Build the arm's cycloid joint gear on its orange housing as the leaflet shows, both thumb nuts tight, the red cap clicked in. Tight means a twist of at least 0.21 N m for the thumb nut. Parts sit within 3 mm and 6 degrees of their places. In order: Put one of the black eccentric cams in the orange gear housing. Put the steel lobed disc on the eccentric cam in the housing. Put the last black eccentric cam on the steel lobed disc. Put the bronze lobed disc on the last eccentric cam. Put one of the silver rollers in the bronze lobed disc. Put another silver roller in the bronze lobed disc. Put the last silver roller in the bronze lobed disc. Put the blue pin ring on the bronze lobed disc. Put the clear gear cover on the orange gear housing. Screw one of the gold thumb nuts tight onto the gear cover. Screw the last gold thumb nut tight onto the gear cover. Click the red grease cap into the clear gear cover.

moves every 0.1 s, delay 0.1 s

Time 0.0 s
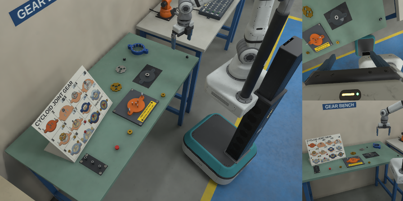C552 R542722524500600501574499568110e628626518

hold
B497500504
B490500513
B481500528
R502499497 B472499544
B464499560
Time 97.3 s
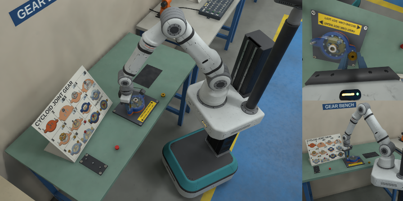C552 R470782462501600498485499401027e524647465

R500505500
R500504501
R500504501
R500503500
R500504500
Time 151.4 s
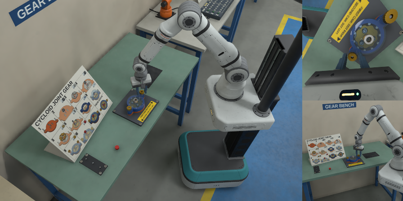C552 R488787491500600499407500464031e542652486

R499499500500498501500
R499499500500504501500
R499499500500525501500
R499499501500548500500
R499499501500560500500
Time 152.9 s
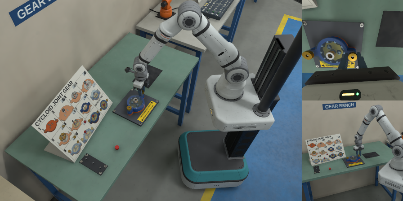C552 R487787490500600501557499582027e542652486

R499499500501562500500
R500499500500562500500
R500499500500562500500
R499499500501562500500
R499499500501562500500
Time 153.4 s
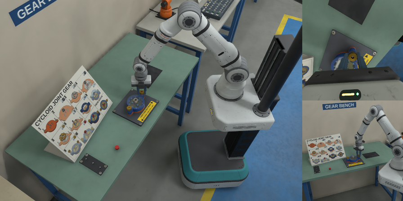C552 R487787491502600500600498496027e542652486

R499499500500562500500
R499499500500562501500
R499499500500562501500
R499499500500558500500
R499499500501537500500
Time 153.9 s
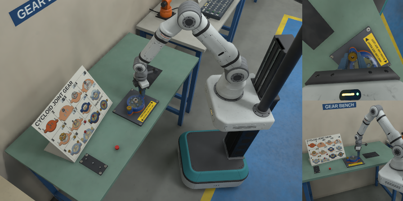C552 R488787491502600499530498405027e542652486

hold
R499499500500502501500
hold
hold
R499499500500500500515
R499499500500500500508
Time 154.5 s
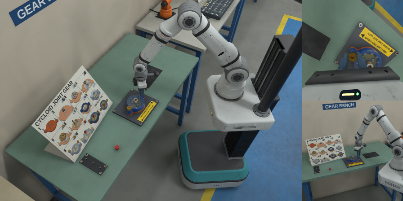C552 R488787491501600499518499402027e542652486

hold
R500500500500499500500
R500500500500495500500
R501499500500475500500
R501499500500452500500
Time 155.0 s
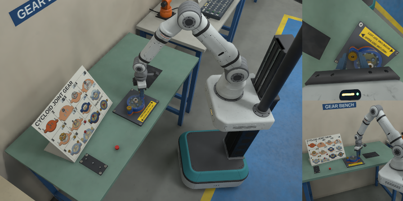C552 R487787491501600499524499403035e542652486

R501499500500440500500
R500500500500439500500
R500500500500439500500
R501500500500438500500
R501500500500438500500
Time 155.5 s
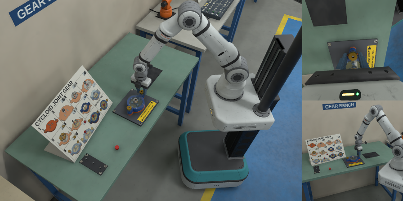C552 R487787491501600501593499464035e542652486

R501500500500438500500
R500500501500438499500
R500499501500438499500
R499500500500438500500
R500500500499439500500
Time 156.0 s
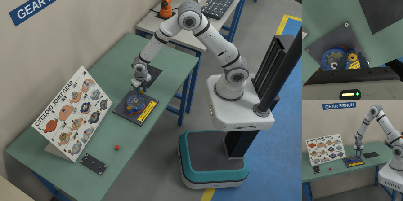C552 R487787490500600502564498576035e543652486

R500500500500439500500
R500500500500438500500
R500500499500438500500
R500500500500438500500
R500499500500438500500
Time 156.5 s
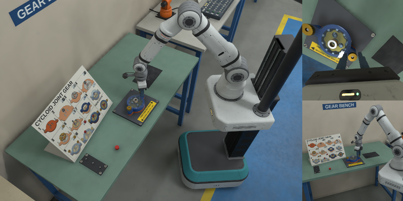C552 R488787490499600501459499591035e542652486

R500500500500438500500
R500500500500438500500
R500500500500439500500
R501500500500439500500
R501500500500442500465
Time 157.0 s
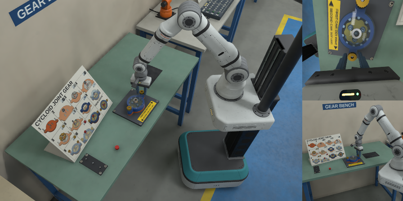C552 R488787490499600499401499514035e542652486

R500500500500463500500
R500499500500486500500
hold
R499499500500504500500
R499499500500525500500
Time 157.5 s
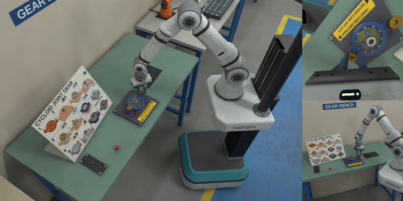C552 R488787491500600499408499460027e542652486

R499499500500548500500
R500499500500560500500
R500499500501562500500
R500499501501562500500
R499499501500562500500
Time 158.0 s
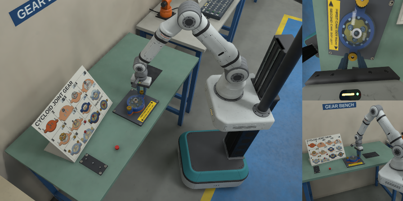C552 R488787490499600500412499547027e542652486

R499499500500562501500
R499499500500562501500
R499499500500562500500
R499499500500562500500
R499499500501562500500
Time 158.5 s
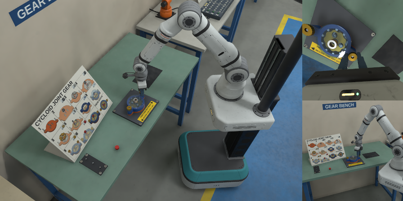C552 R488787490500600501493499600027e542652486

R499499500501562500500
R499499500501562500500
R499499500500562500500
R499499501500562500500
R499499501501562500500
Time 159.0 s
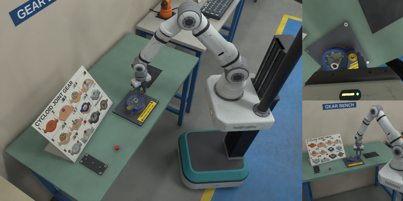C552 R487787490501600501592498539027e542652486

R499499501501561500500
R499499501501561500500
R499499501500562501500
R499499501500562501500
R499499501501562500500
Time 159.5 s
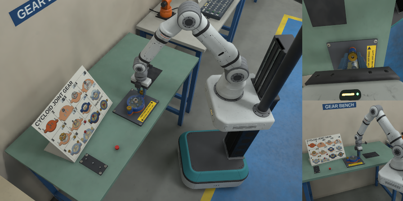C552 R487787491502600500582498443027e542652486

R499499501501558500500
R499499501501537500500
R499499501500514501500
hold
hold
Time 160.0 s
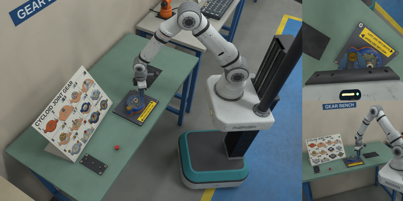C552 R488787491502600499519498402027e542653486

R499499501500500500515
R499499501500500500508
hold
hold
R500500500500495500500
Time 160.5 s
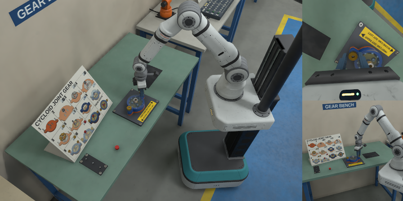C552 R487787492501600499518498402035e542652486

R501500499500475500500
R501500499500452500500
R500500500500441500500
R500500500500439500500
R500500500500438500500
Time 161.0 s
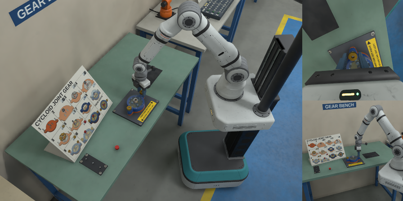C552 R487787491502600500576498435035e542653486

R500499500500438500500
R500499500499438500500
R500500500499438500500
R501500500500439500500
R501500500500439500500
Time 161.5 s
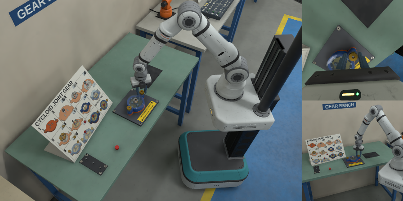C552 R486787490501600501591499541035e542652486

R500500500500438500500
R500500501500438500500
R501500500500438500500
R501499500500439500500
R500499500500439500500
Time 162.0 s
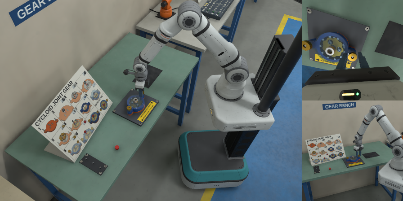C552 R488787490499600501492499600035e542652486

R500500500500438500500
R500500500500438500500
R500500500500438500500
R500500500500438500500
R500500500500438500500
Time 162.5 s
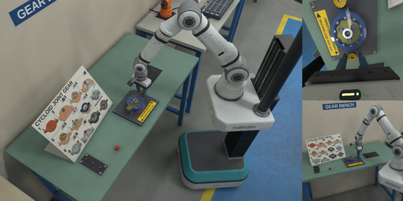C552 R488787490499600500411499546035e542652486

R500499500500439500500
R500499500500439500500
R500499500500438500500
R500499500500438500500
R500500500500438500500
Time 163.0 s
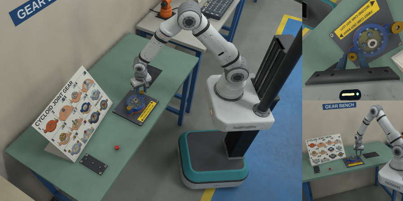C552 R488787491500600499420499440035e542652486

R501500500500443500465
R501500500500463500500
hold
hold
hold
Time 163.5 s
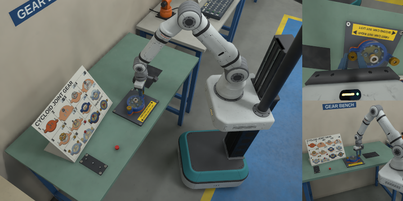C552 R488787491501600499474499404027e542652486

hold
R500500500500524500500
R500500500500547500500
R500500500500558500500
R500500501500559500500
R500500500500559500500
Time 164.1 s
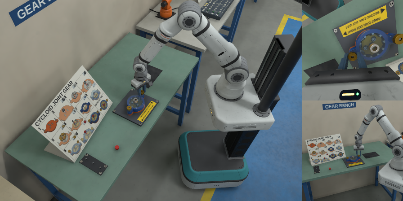C552 R488787491500600499421499439027e542652486

R500501500500558500500
R500500500501558500500
R499500500501559500500
R499500500500559500500
R499501500500559501500
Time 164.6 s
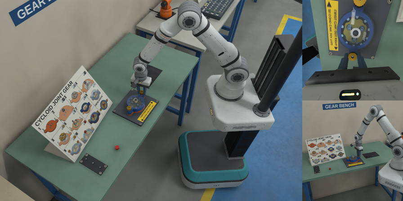C552 R488787490499600500413499549027e542652486

R499501500500559501500
R499500500500559500500
R499500500500559500500
R499500501500559500500
R498500500500559500500
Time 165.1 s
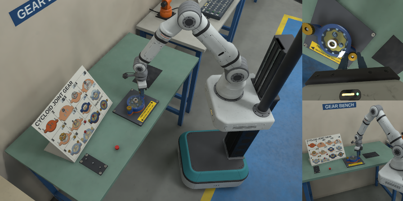C552 R488787490500600501491499600027e542652486

R498500500501558500500
R499500500501558500500
R499500501501559501500
R499500501500559501500
R499500501500559500500
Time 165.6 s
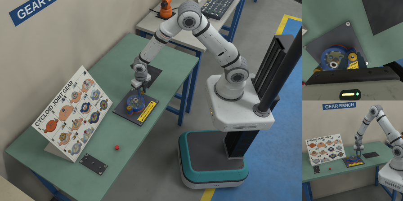C552 R487787490501600501588498547027e542652486

R499500500500559500500
R499500500501559500500
R499500500501559500500
R500500501500559500500
R500500500500559501500
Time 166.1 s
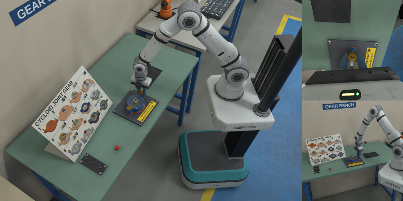C552 R487787491502600500584498446028e542653486

R499500500500556501500
R499500500500536500500
hold
hold
hold
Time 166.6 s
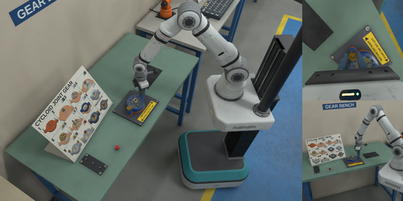C552 R487787491502600499546498411027e542652486

R500500501500510500500
R500500501500517500500
R500500501501513500500
hold
hold
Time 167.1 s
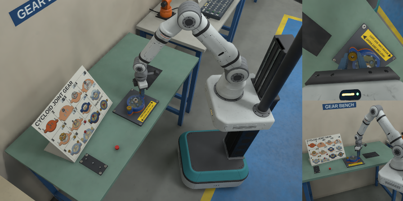C552 R487787491502600499531499405027e542652486

hold
R499499500500509500500
R499499500500517500500
R500499500500513500500
hold
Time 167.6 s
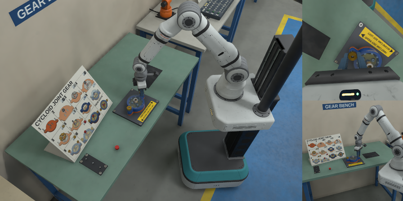C552 R487787491502600499517499401027e542653486

hold
hold
hold
R500500500500500500515
R500500500500500500510
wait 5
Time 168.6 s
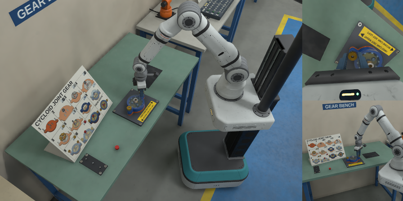C552 R487787491502600499515499401036e542653486

hold
R501493500
R501481500
R497474491500496500500
R491477475500489500500
